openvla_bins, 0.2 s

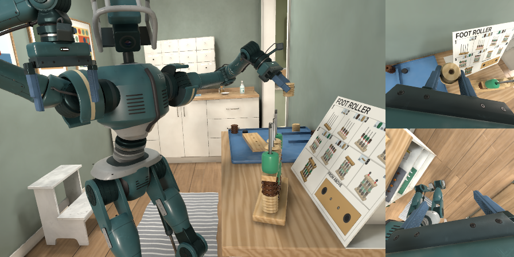R -271 -61 566, 7 97 25, -67 23 -71, 110. L 356 -152 960, 63 73 -27, -60 24 -76, 40. Base. Camera 408, -7 -97 -25

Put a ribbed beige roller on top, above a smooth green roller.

128 128 128 128 128 128 255 110 130 99 127 121 126 70 128 128 128
